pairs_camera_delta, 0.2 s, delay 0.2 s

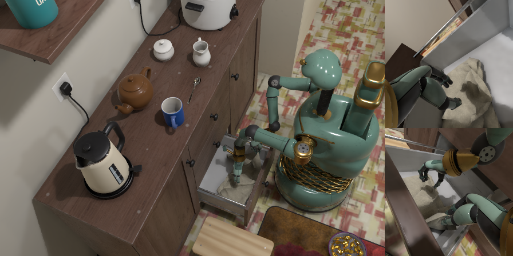R 341 129 2071, 19 70 69, -98 7 20, 0, tips 11 34 106, 17 40 105, 2 39 106. L 232 251 2066, 9 50 86, 7 -87 49, 36, tips 13 -15 104, 17 -63 106, 4 -64 106. Camera 2068, -10 -54 -84

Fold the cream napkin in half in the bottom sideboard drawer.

R: position x=+0 y=+0 z=-1 thumb thumb_x=+2 thumb_y=+15 thumb_z=-5 index index_x=-1 index_y=-9 index_z=-4 middle middle_x=+1 middle_y=-5 middle_z=-3 | L: position x=-1 y=+0 z=+0 grip=+1 thumb thumb_x=+0 thumb_y=-1 thumb_z=+0 index index_x=+0 index_y=+0 index_z=+0 middle middle_x=+0 middle_y=+0 middle_z=+0
